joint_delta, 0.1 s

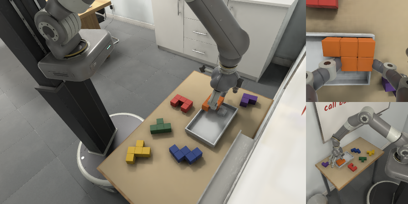R joints -2 51 1 90 -7 45 -78, 657 45 65, -1 6 -100, 43 90 5, 53, tips 0 -39 175, 30 97 176, 0 37 177, -30 94 176. Torso joints 780. Base. Camera 595 -503 646, -28 62 -74, 95 28 -12

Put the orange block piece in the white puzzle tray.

R500500500502501496501485t500524493i500500500m500463487r500500500 B500500500
